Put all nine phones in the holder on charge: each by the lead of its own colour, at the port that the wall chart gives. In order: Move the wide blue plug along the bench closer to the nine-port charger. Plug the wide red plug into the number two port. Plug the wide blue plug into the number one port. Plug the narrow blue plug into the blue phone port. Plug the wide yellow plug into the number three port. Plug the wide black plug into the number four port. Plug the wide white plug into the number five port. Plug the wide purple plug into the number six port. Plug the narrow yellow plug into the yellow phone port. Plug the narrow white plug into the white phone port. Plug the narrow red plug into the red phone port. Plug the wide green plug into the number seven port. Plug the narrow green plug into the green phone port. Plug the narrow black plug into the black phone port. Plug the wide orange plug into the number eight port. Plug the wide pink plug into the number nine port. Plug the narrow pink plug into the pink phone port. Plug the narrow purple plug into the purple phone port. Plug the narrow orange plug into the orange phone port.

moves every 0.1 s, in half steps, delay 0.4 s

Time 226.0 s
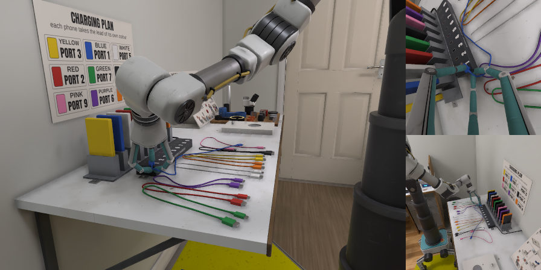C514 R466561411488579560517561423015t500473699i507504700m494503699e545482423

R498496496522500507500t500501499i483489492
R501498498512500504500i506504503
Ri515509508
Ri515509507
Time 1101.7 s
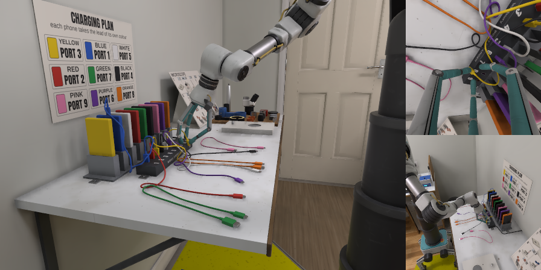C514 R484558469465591521411460523027t500487699i521510700m479512700e586459495

Rt500513496
hold
Rt500513496
Rt500513496
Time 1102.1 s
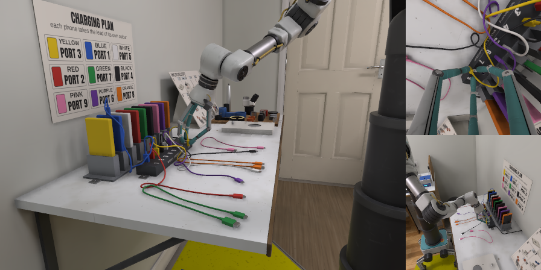C514 R484558469465591521411460523014t500484702i511506700m489507700e586459495

hold
Rt500513496
hold
Rt500513496
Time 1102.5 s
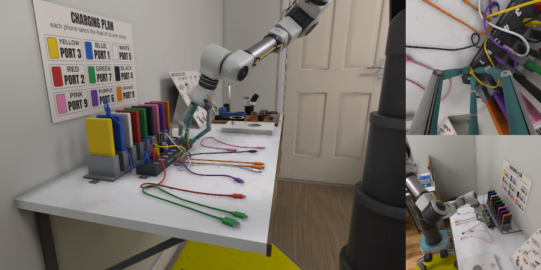C514 R484558469465591521411461523011t500486701i510505699m490506699e586459495

hold
Rt500513496
hold
R493500502t500503499i496498500m504497500
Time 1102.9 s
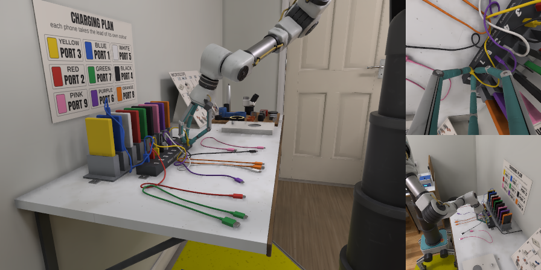C514 R485558469465591521411461523011t500487701i510505699m490506699e586459495

hold
R495502504t500503499i496497500m504498500
Rt500504499i496497500m505498500
Rt500512496i492495496m509495496
